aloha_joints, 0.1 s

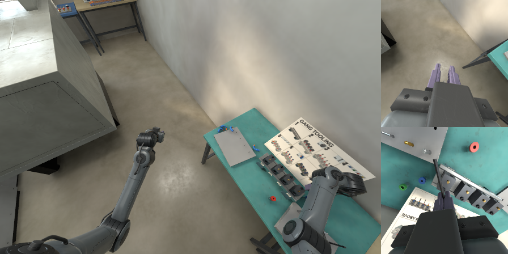R joints 28 19 25 58 62 -93 93, 454 -594 1028, 0 -1 -100, 9 100 -1, 5. L joints -3 5 -2 112 15 -72 -11, 530 293 1103, 60 12 -79, 4 -99 -12, 22. Torso joints 678. Base. Head 15 60. Camera 225 17 1795, 49 13 -86, 26 -97 0
[-0.045, 0.083, -0.043, 1.947, 0.258, -1.248, -0.200, 0.23, 0.495, 0.325, 0.442, 1.017, 1.081, -1.624, 1.616, 0.06, 0.678, 0.000, 0.000, 0.000, 0.260, 1.039]

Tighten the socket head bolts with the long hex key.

[-0.045, 0.084, -0.045, 1.947, 0.260, -1.248, -0.199, 0.23, 0.491, 0.325, 0.459, 1.013, 1.072, -1.612, 1.609, 0.00, 0.678, 0.000, 0.000, 0.000, 0.259, 1.039]
